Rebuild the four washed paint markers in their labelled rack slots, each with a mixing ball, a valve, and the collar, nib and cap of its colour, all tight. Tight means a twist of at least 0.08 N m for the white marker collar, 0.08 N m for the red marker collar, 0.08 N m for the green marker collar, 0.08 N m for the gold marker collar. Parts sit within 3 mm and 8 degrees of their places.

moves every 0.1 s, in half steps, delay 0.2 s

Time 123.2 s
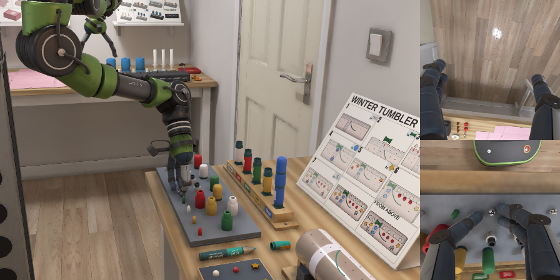C519 R483624512497600506462493592021t500480646i512518646m488519647e420530472 L384568720500600500406500465126t500575645i512426647m488426647e393511640

R495454496493500497500
R499454497
R501458498494500498500
R501464498496500498500
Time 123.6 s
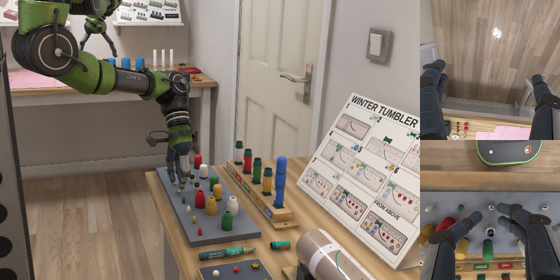C519 R482617512499600503462497592022t500479646i512518646m488519647e418530470 L384568720500600500406500465126t500575645i512426647m488426647e393511640

R499476497496500498500
hold
hold
hold
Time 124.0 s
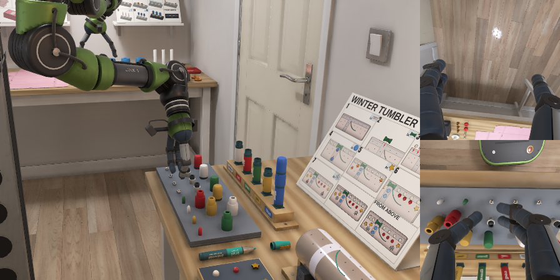C519 R483610512500600500462500592022t500479646i512518646m488519647e417529469 L384568720500600500406500465126t500575645i512426647m488426647e393511640

Ri500501500
Rt500492502i500509502m500508502
Rt500477505i500525505m500525505
Rt500457502i500542503m500542503
Rt500455498i500544499m500544499
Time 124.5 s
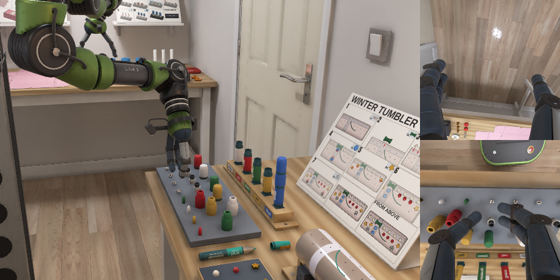C519 R483610512500600500462500592029t500476647i512522647m488522648e417529469 L384568720500600500406500465126t500575645i512426647m488426647e393511640

Ri500534496m500534496
Rt500482496i500519496m500519496
Rm500509497
hold
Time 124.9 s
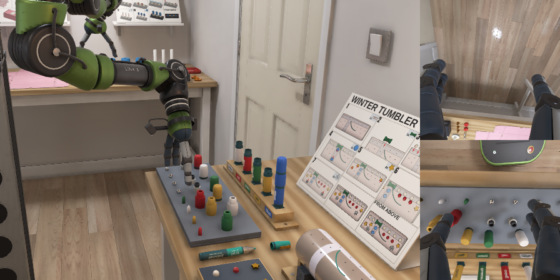C519 R483610512500600500462500592121t500430647i512569649m488569649e417529469 L384568720500600500406500465126t500575645i512426647m488426647e393511640

Rt500503499i500497499m500497499
Rt500512500i500489500m500489500
R499502497t500503501i500498500m500498501
R499504497t500501499i500500499m500499499
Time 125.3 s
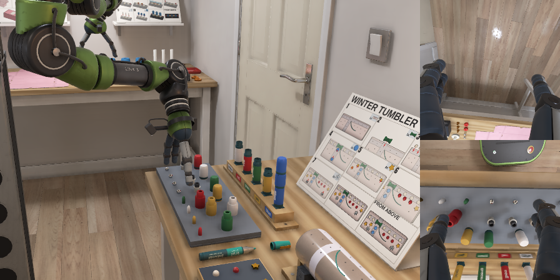C519 R483610512500600500462500592126t500427646i512571647m488571647e417529469 L384568720500600500406500465126t500575645i512426647m488426647e393511640

R498504499t500506499i500495499m500494499
R498504499t500510499i500490499m500490499
R498504499t500511500i500489500m500489500
R499508497t500512500i500489500m500488500
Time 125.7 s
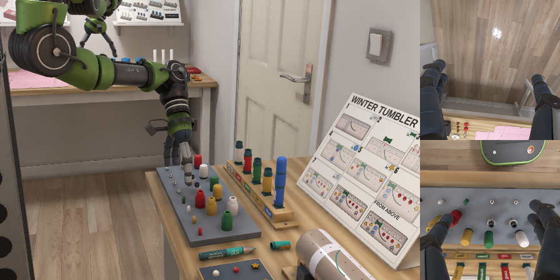C519 R483611512500600500462500592113t500434646i512565647m488564647e417530469 L384568720500600500406500465126t500575645i512426647m488426647e393511640

R499514497t500512500i500488500m500488500
R500518496t500511500i500489500m500488500
R499522497t500511495i500489496m500488495
R499520497t500512491i500488491m500488491
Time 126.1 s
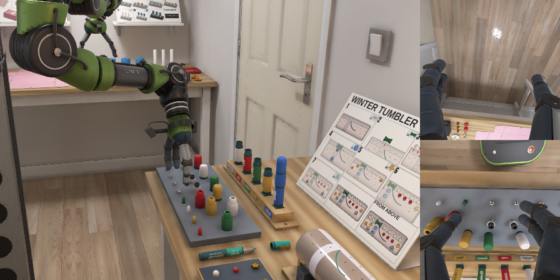C519 R482612512500600500462500592085t500449646i512551647m488550647e418530469 L384568720500600500406500465126t500575645i512426647m488426647e393511640

R499520497t500513486i500487487m500487485
Rt500512488i500488487m500489488
R499506497t500511491i500489491m500490492
Rt500510496i500490496m500491497
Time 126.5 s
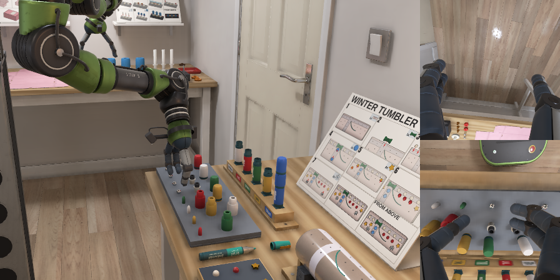C519 R482616512500600500462500592054t500464635i512535637m488534636e419530470 L384568720500600500406500465126t500575645i512426647m488426647e393511640

Rt500502498i500499499m500499499
Rt500503500i500497500m500497500
Rt500502499i500498499m500498499
R498508499t500503500i500496500m500497500
R498516499t500502499i500498499
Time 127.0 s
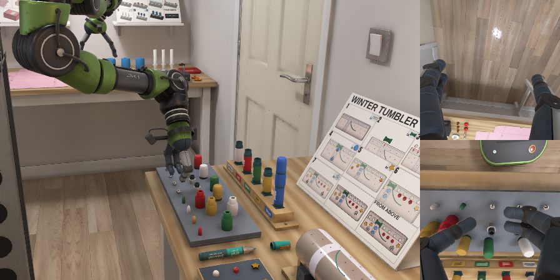C519 R482617512500600500462500592036t500473629i512526631m488526631e419530470 L384568720500600500406500465126t500575645i512426647m488426647e393511640

R498524499t500505498i500496499m500496499
R498530499t500504500i500495500m500495500
R498532499t500504501
R496532498t500503502i500496501m500496501
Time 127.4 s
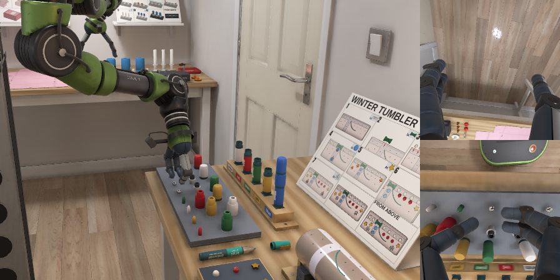C519 R482619512500600500462500592028t500477628i512522630m488523630e420530471 L384568720500600500406500465126t500575645i512426647m488426647e393511640

R498528499t500504501i500496500m500496500
R498524499t500502500i500499500m500498500
Rt500505497i500496498m500496498
R499508497t500502499i500499500m500499500
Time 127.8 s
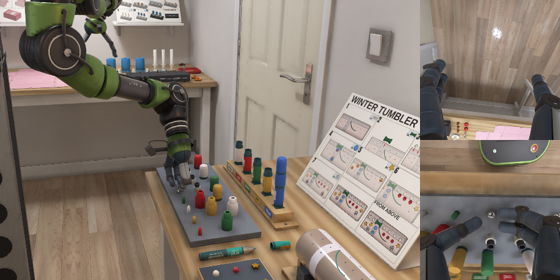C519 R482625512500600500462500592019t500481630i512517630m488518631e421530473 L384568720500600500406500465126t500575645i512426647m488426647e393511640

R499502497t500504498i500497499m500497499
Rt500500501i500500501m500500501
Rt500499502
Rt500498502
R499502497
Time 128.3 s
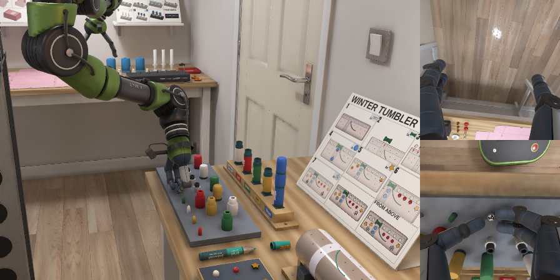C519 R482626512500600500462500592014t500484628i512515630m488516630e422530473 L384568720500600500406500465126t500575645i512426647m488426647e393511639

R499506497
R499508497
R502508496
R502506496
hold
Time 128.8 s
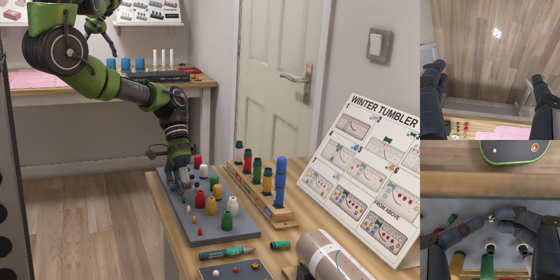C519 R482627512500600500462500592015t500483630i512516630m488516631e422530474 L384568720500600500406500465126t500575645i512426647m488426647e393511639

hold
hold
R498502499
R498504499
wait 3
Rt500504500i500495500m500495500
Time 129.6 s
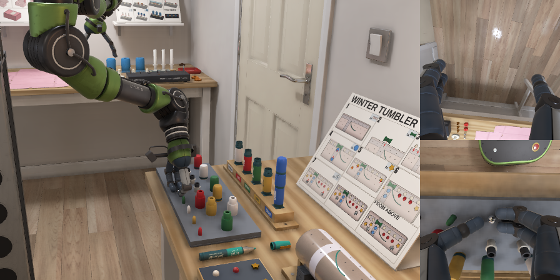C519 R482628512500600500462501592015t500483629i512516630m488516631e423530474 L384568720500600500406500465126t500575645i512426647m488426647e393511640

hold
Rm500495500
Rt500504501i500495500m500495500
Rt500504501i500495500m500495500
Ri500495500m500495500
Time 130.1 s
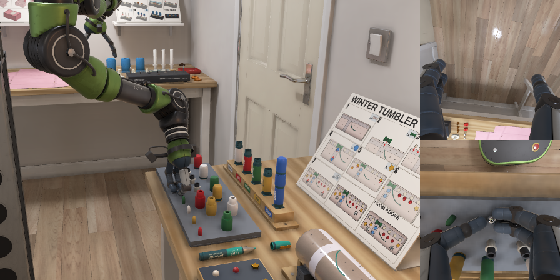C519 R482628512500600500462500592007t500487628i512511630m488511631e423530474 L384568720500600500406500465126t500575645i512426647m488426647e393511640

Ri500495500m500495500
Ri500500499m500499499
Rt500502498i500499498m500499498
hold
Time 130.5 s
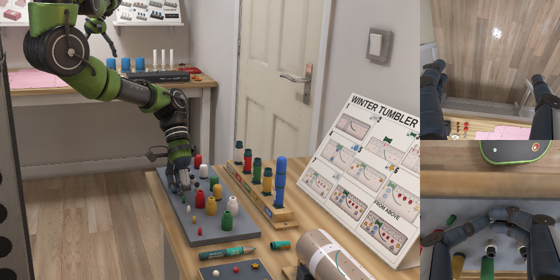C519 R482628512500600500462500592000t500490629i512507631m488506631e423530474 L384568720500600500406500465126t500575645i512426647m488426647e393511640

Rt500503499i500497499m500498499
hold
hold
R498498499
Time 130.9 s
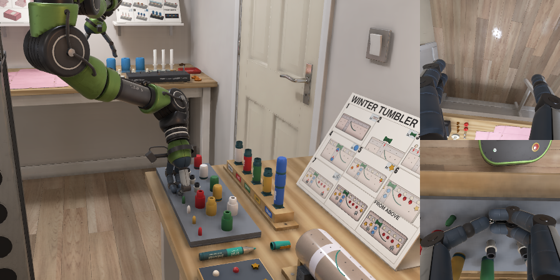C519 R482628512500600500462500592000t500491628i512507630m488506630e423530474 L384568720500600500406500465126t500575645i512426647m488426647e393511640

R498494499
R498492499
R499490497
Rt500503499
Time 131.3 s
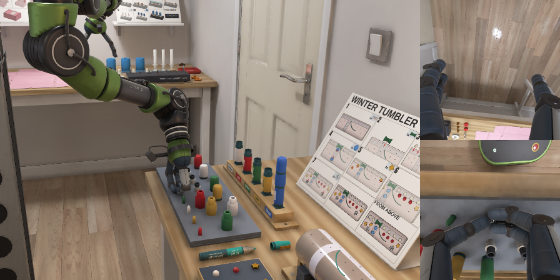C519 R482628512500600500462500592000t500491629i512506630m488506630e423530474 L384568720500600500406500465126t500575645i512426647m488426647e393511640

R499496497i500499500m500499500
Ri500499500m500499500
Rm500498500
Ri500498500
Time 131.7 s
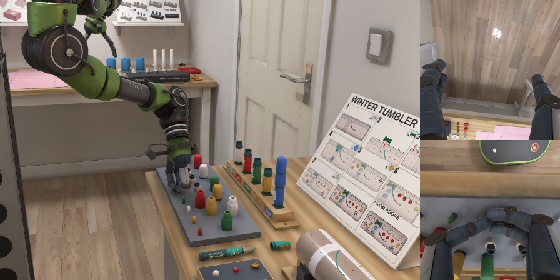C519 R482627512500600500462500592000t500494628i512505630m488505630e422530474 L384568720500600500406500465126t500575645i512426647m488426647e393511640

hold
Rt500498500i500502500m500502500
Rt500493501i500508501m500508501
Rt500490501i500511500m500511500
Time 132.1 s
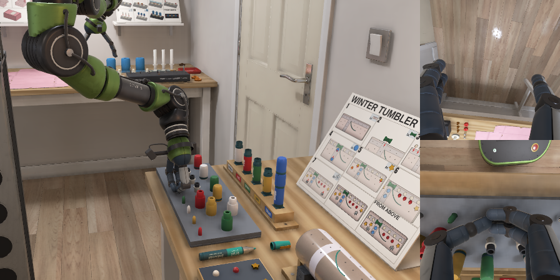C519 R482627512500600500462500592000t500494628i512504630m488504630e422530474 L384568720500600500406500465126t500575645i512426647m488426647e393511640

Rt500491501i500510501m500510501
hold
hold
hold
